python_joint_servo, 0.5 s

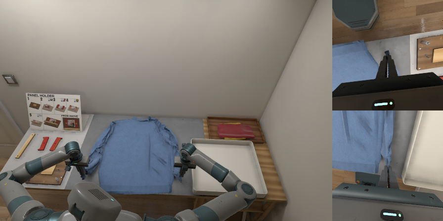R joints 62 59 -68 116 -101 90 -126, 520 -313 106, 0 9 -100, 1 -100 -9, 4. L joints 55 55 -60 122 -108 102 -120, 496 310 101, 1 4 -100, 0 100 4, 5. Torso joints 739. Base. Camera -168 -234 1349, 71 3 -70, 5 -100 2
right.servo_j([1.079, 1.025, -1.180, 2.032, -1.762, 1.574, -2.198])
right.gripper.move(0.004)
left.servo_j([0.958, 0.958, -1.054, 2.130, -1.892, 1.776, -2.089])
left.gripper.move(0.005)
torso.move(0.739)
base.move(0.000, 0.000, 0.000)

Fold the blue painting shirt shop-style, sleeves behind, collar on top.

right.servo_j([1.145, 1.000, -1.155, 1.999, -1.706, 1.637, -2.196])
right.gripper.move(0.003)
left.servo_j([1.076, 0.934, -1.086, 2.087, -1.814, 1.816, -2.087])
left.gripper.move(0.003)
torso.move(0.741)
